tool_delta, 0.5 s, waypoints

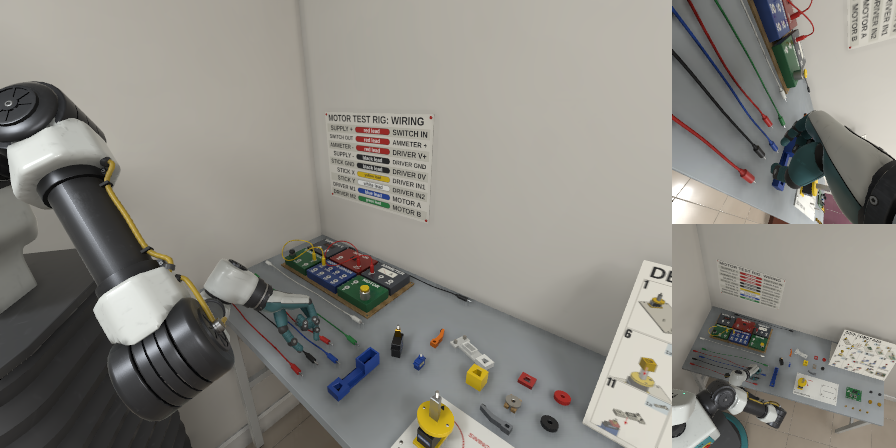R -102 524 554, 37 84 -41, 75 0 67, 18, tips 15 24 124, 15 70 125, 6 43 74, -10 40 66, -21 39 59. Base. Camera 580, -3 41 91, 100 7 0

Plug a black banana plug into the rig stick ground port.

R524500532500469500490t501507500i500493500m500500499r500500500l500500500 B500500500
